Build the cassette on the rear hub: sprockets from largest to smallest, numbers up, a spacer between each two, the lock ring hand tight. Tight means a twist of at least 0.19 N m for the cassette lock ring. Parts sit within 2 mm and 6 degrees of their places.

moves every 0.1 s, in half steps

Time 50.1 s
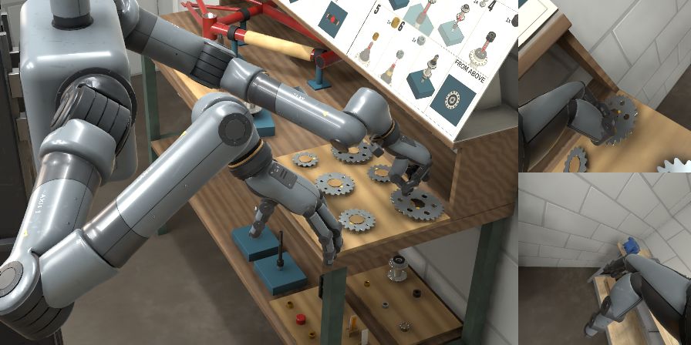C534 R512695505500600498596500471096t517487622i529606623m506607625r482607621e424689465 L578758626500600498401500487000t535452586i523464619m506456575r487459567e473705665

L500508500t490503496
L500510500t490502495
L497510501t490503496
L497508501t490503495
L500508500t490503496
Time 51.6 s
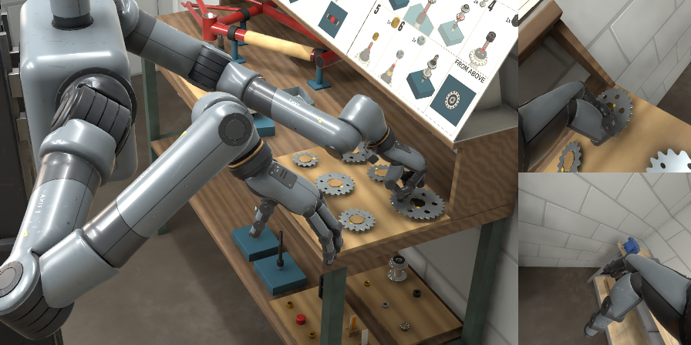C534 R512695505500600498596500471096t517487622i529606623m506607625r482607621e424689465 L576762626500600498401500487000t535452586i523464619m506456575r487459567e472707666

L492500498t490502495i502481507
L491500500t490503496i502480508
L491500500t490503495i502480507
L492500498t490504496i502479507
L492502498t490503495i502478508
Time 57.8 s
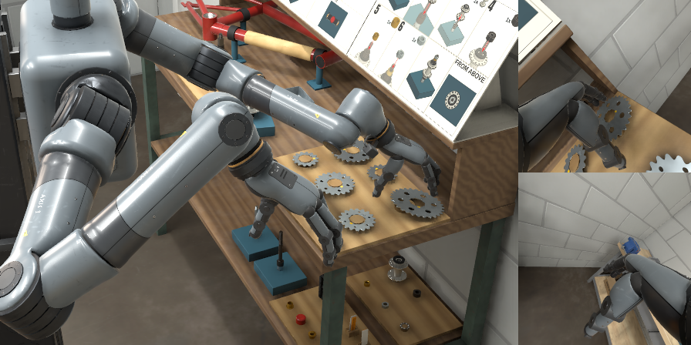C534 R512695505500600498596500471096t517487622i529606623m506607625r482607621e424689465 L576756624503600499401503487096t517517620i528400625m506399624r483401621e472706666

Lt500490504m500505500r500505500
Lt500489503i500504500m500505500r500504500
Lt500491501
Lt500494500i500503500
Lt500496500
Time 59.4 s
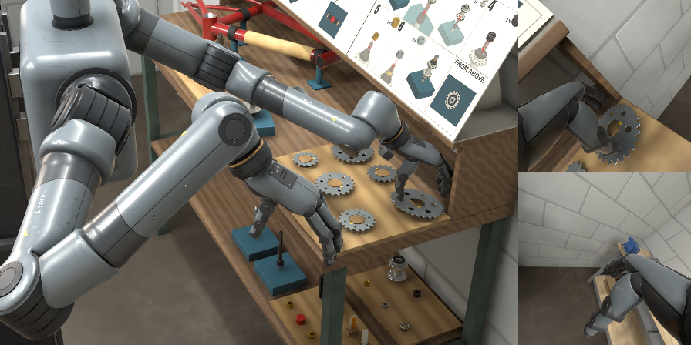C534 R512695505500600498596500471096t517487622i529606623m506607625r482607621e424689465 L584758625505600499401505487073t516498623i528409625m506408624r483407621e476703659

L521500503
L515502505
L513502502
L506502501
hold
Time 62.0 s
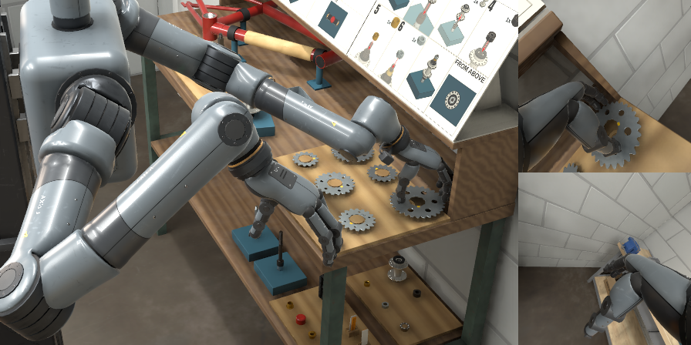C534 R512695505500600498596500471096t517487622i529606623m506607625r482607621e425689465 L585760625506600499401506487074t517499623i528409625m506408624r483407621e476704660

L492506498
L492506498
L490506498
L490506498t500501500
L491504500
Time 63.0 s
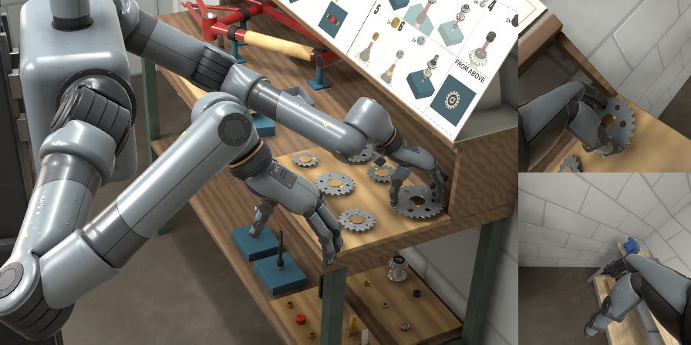C534 R512695505500600498596500471096t517487622i529606623m506607625r482607621e425689465 L581760624506600499401506487075t517499624i528409625m506408624r483407621e474706662

hold
L502504501
L504504502t500499500
L505502503
L507502503
L511502505
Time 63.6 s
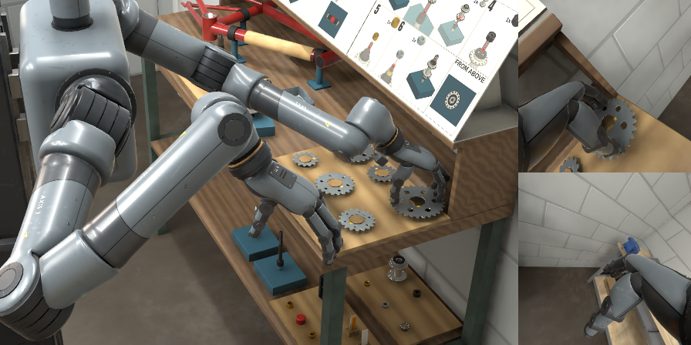C534 R512695505500600498596500471096t517487622i529606623m506607625r482607621e425689465 L582760624506600499401506487076t517501623i528409625m506408624r483407621e475705661

L512500503t500497500
L510500502t500496501
L508502502
hold
L504502502t500500501i500496500m500497500r500497500
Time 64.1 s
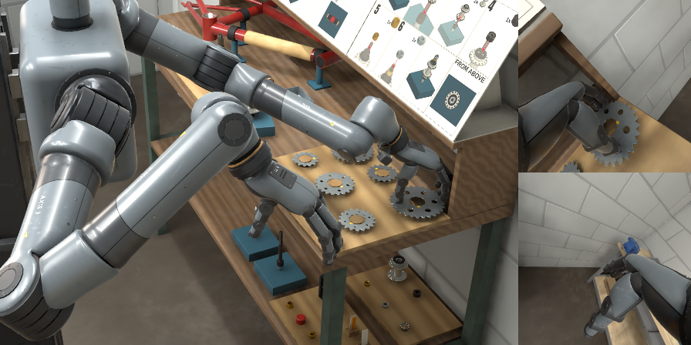C534 R512695505500600498596500471096t517487622i529606623m506607625r482607621e425689465 L584760625506600499401506487075t517499624i528408625m506408624r483407621e476704660

Lt500507500i501491500m500491500r499492500
L502502501t501511498i501489499m500489500r499492500
Lt501511497r499493500
Lt501509497m500496500r500495500
Lt500506498i500499500
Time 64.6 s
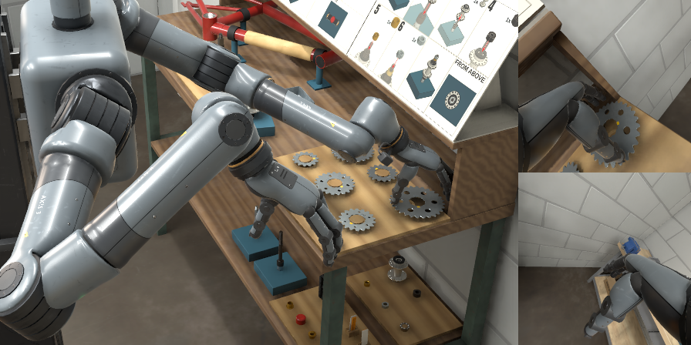C534 R512695505500600498596500471096t517487622i529606623m506607625r482607621e425689465 L585760625507600499401506487096t518512621i529397624m506396625r482396621e476704660

Lr500499500
Lt500499500
Lt500497501
Lt500495501
Lt500495501
Lt500495501
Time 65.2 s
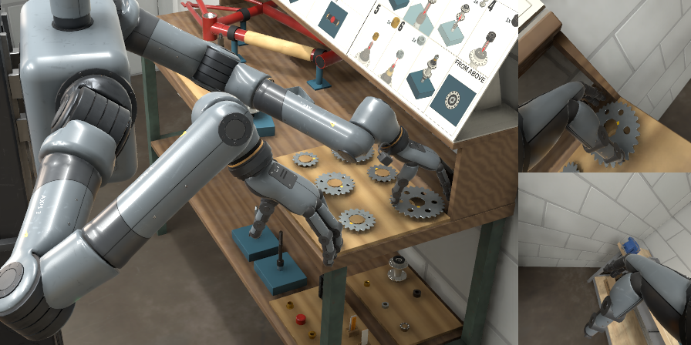C534 R512695505500600498596500471096t517487622i529606623m506607625r482607621e425689465 L585760625507600499401507487096t517511622i529396624m506396625r482396621e476704660

Lt500495501
hold
hold
Lt500499500
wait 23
Lt499499500
hold
hold
hold
hold
hold
Lt501500500
hold
hold
hold
hold
hold
hold
hold
L500502500499500502500
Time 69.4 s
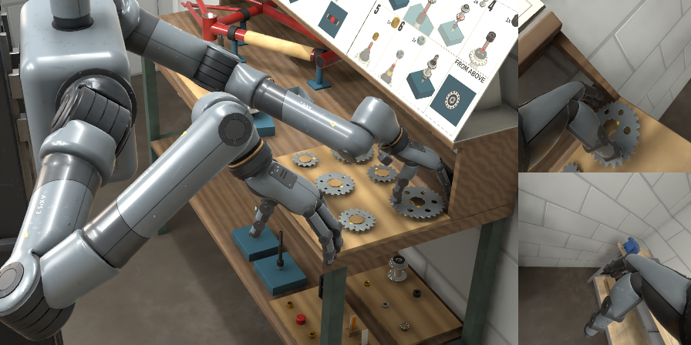C534 R512695505500600498596500471096t517487622i529606623m506607625r482607621e425689465 L585760625507600499401506487093t517506622i529396624m506396625r482396621e476704660

L502502501500500504500
L502504501499500506500
L502504501498500508500
L502506501499500511500
L502506501499500511500
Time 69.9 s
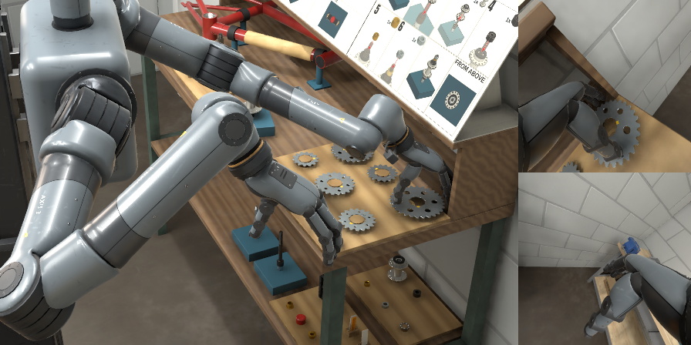C534 R512695505500600498596500471096t517487622i529606623m506607625r482607621e425689465 L585761625498600498401498487093t518506622i529396624m506396625r482396621e478702657

L500506500499500511500
L501504498498500508500
L501504498499500506500
L502502501500500504500
hold
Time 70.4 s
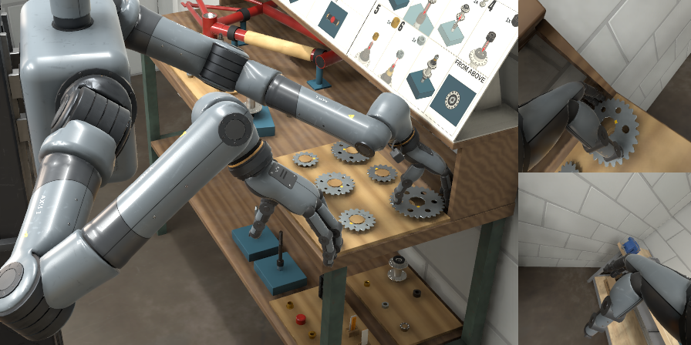C534 R512695505500600498596500471096t517487622i529606623m506607625r482607621e425689465 L585762625492600498401492487093t518506622i529396624m506396625r482396621e481699652

hold
hold
L499500502
L497500501
L496500500
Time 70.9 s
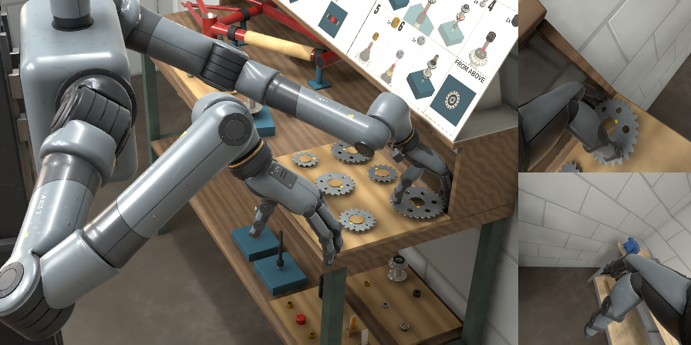C534 R512695505500600498596500471096t517487622i529606623m506607625r482607621e425689465 L585762625492600498401492487093t518506622i529396624m506396625r482396621e481700653

L493500501
L493502501t499500501i500506502m500503500r500503500
L491502500t499490503i499513503m500507501r501507500
L491500500t500478503i499519504m500510501
L491500500t500479502
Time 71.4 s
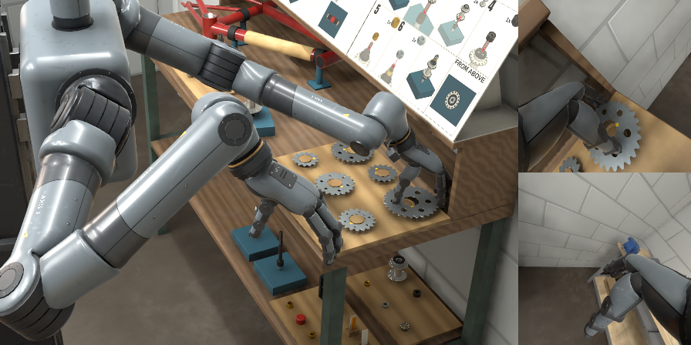C534 R512695505500600498596500471096t517487622i529606623m506607625r482607621e425689465 L583762625492600498401492487080t517500625i528405627m506402625r483402621e479701655

L489504499t501483502i499516499m500509499r500504500
L488508501t500495501i499509498m500505499r501508500
L490508502t500502501i500504498r501508500
L493506501500500500500t500511499i501494499m500490500r500498501
L491504500t500513498i502484500m500489500r499486500
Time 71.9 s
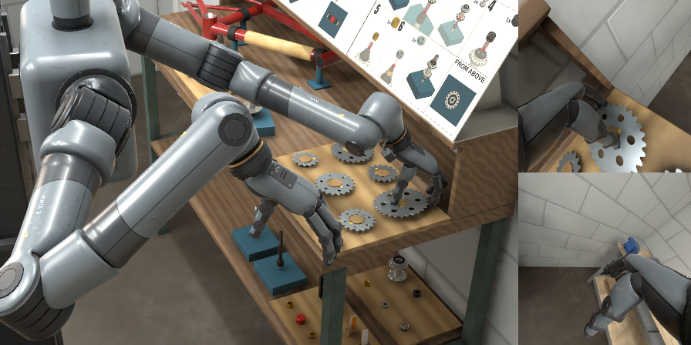C534 R512696505500600498596500471096t517487622i529606623m506607625r482607621e424689465 L581762625491600498401491487070t517495626i527413626m506404625r483407622e478702658

L492502498t500515497i501486499m500493500r499491500
L494500499t500516496i501488498m500494500r499492499
L492500498t500509498i501493499
L491500500
L493502501
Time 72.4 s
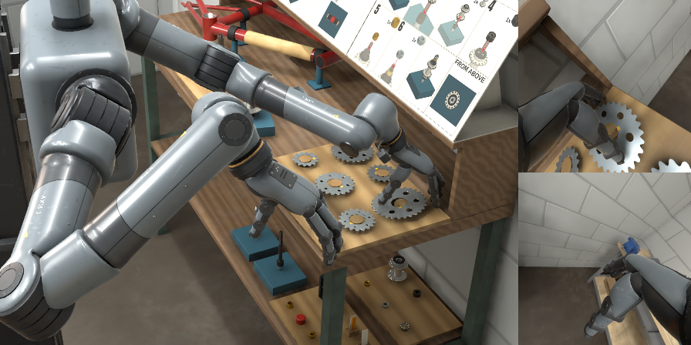C534 R512695505500600498596500471096t517487622i529606623m506607625r482607621e425689465 L578763625492600498401492487096t517511622i529397624m506396625r482396621e476704660

L494502499t500499500
L494500499
L494500499m500501500
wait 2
L500502500
hold
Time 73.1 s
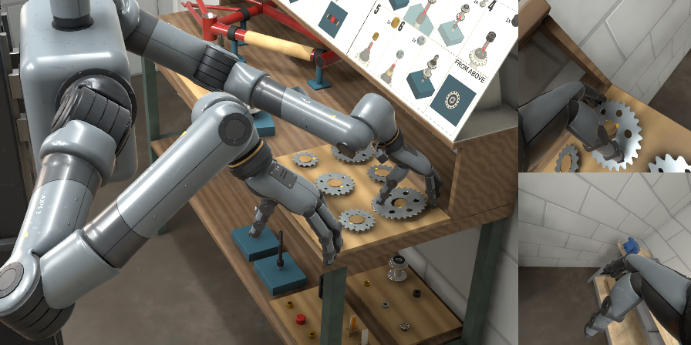C534 R512695505500600498596500471096t517487622i529606623m506607625r482607621e425689465 L577763624492600498401492487096t517510622i529398625m506396625r482396621e475705661

hold
L500498500
L502492501501500498500
L502486501
L500484500500500496500e498496514
L497486501501504489500
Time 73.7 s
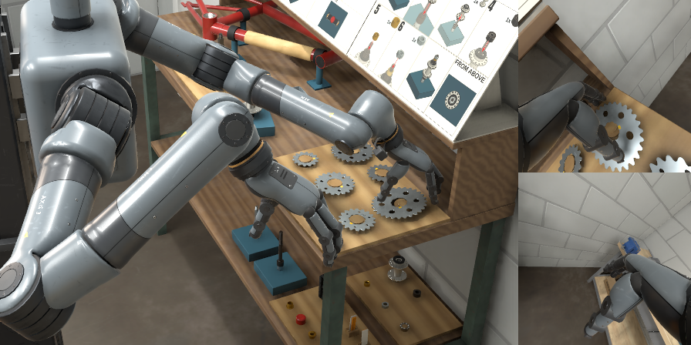C534 R512696505500600498596500471096t517487622i529606623m506607625r482607621e425689465 L578760624494600498401494487096t517510622i529398625m506396625r482396621e475704662

L495490502501510485500
L489494504500516487500
L488498503501520489500
L487502505502522492500
L487500505499522493500
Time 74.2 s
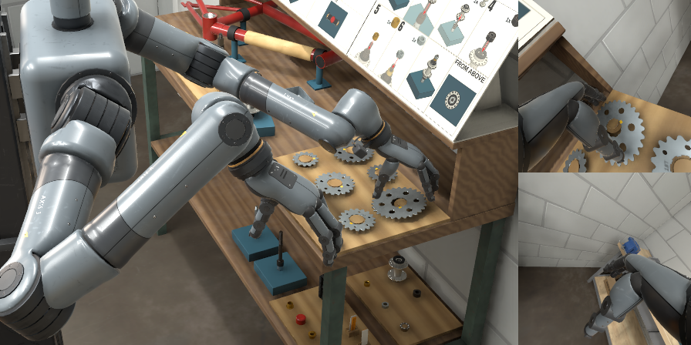C534 R512695505500600498596500471096t517487622i529606623m506607625r482607621e425689465 L575759625506600499400506505096t517510622i529398625m506396625r482396621e470707670

L485500504498522495500
L485500504498520495500
L485502504500518496500
L487502505499516497500
L490500502499514497500
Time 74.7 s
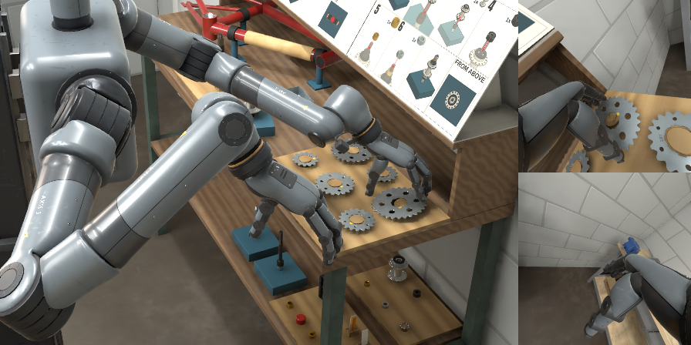C534 R512695505500600498596500471096t517487622i529606623m506607625r482607621e425689465 L571759627510599496403510522096t517510622i529398625m506396625r482396621e465707677

L494502504499508497500
L497502501498504499500
L499504502
L499506502
L498508499
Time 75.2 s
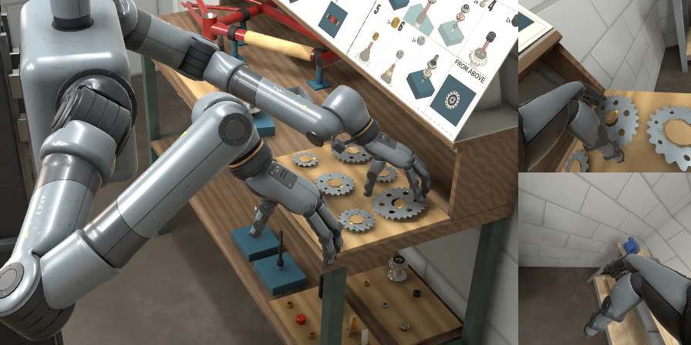C534 R512695505500600498596500471096t517487622i529606623m506607625r482607621e425689465 L570760627510599495404511525096t517510622i529398625m506396625r482396621e464707679

L499508497
L498508499
L500508500
L500506500
L500504500
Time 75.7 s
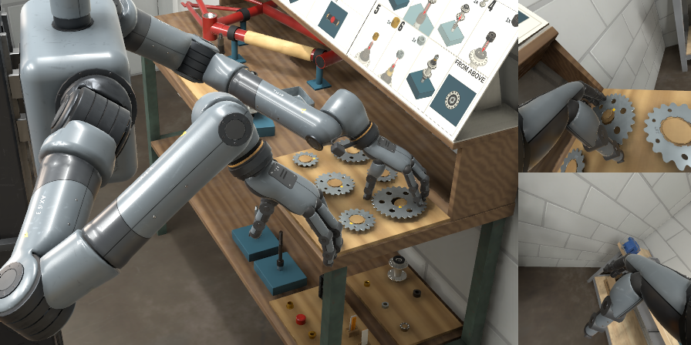C534 R512695505500600498596500471096t517487622i529606623m506607625r482607621e425689465 L570762627510599495404511525096t517510622i529398625m506396625r482396621e464708678

hold
L500502500
hold
hold
hold
L502500501
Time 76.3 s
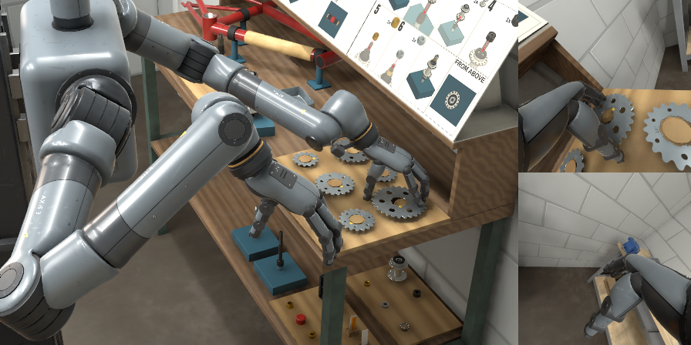C534 R512695505500600498596500471096t517487622i529606623m506607625r482607621e425689465 L570763627510599495404511525096t517510622i529398625m506396625r482396621e464708678

L504500500
L505500498
L505500498
L505500498
L505500498
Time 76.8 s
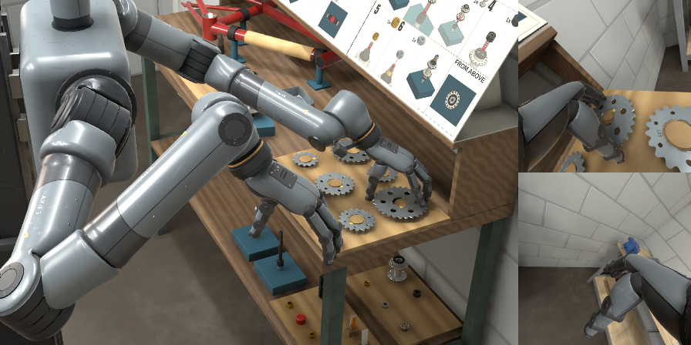C534 R512695505500600498596500471096t517487622i529606623m506607625r482607621e425689465 L572762626510599495404511525096t517511622i529398625m506396625r482396621e465708677

L507500499
L507500499
L508500497t501499500
L508500497
L507500499
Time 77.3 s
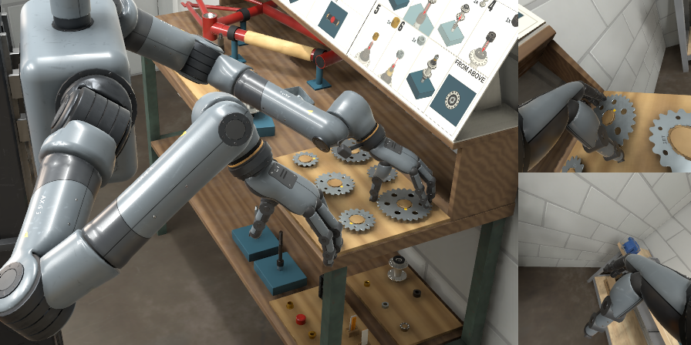C534 R512695505500600498596500471096t517487622i529606623m506607625r482607621e425689465 L574763626510599495404511525096t517510622i529398625m506396625r482396621e466707675

L505500498
hold
L503500499
L502500501t499500500
hold
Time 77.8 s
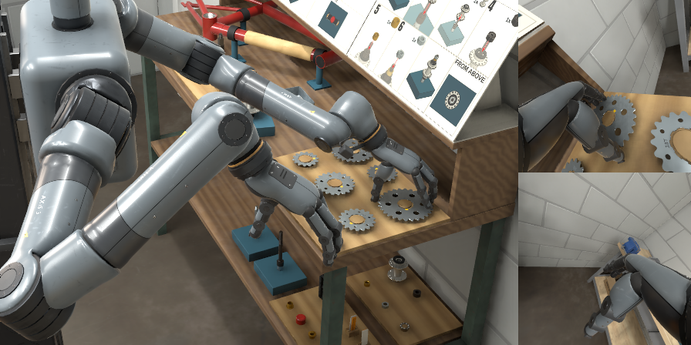C534 R512695505500600498596500471096t517487622i529606623m506607625r482607621e425689465 L574763625510599495404511525096t517511622i529398625m506396625r482396621e467707674

Lt499499500
Lt500498500
Lt500496501
Lt501497500i500497499m500498500r500498500
L500496500t501503499i501491496m500492497r499493498
L500494500502500501500t501509496i501487493m500487494r499488495
L498492499501496503500t501514492i502483490m500484490r499486491
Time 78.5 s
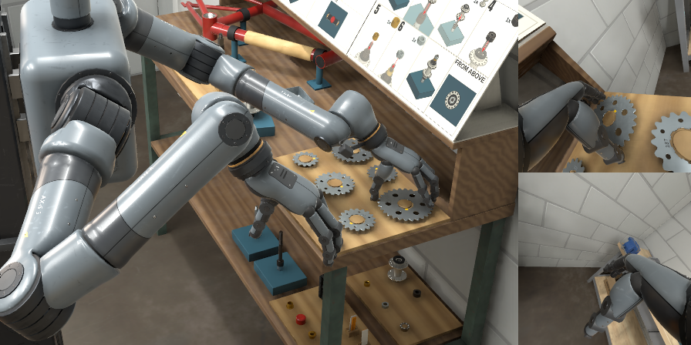C534 R512695505500600498596500471096t517487622i529606623m506607625r482607621e425689465 L574762626510599496404511525096t518513621i529392623m506388622r482389619e467707675

L495494497502492505500t500518489i502484489m500484489r499486490
L495498496505488509500t499518489i502483486m500486489r498486489
L498500495506486510500t498518490i501489489r499490492
L500500496506484512500e517490484
L502500496506482512500r500498498
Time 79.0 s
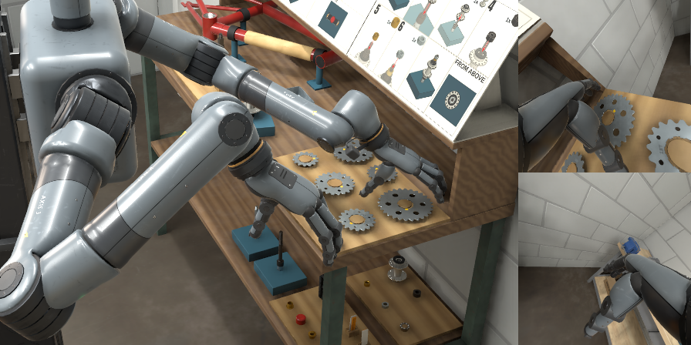C534 R512695505500600498596500471096t517487622i529606623m506607625r482607621e425689465 L573761625502600500401502514096t517534611i532371607m506369608r480370605e470706672

L502500496504484511500t500503496
L500500496504486511500
L500500496504486511500
L500500496502488510500
L501500498501492507500
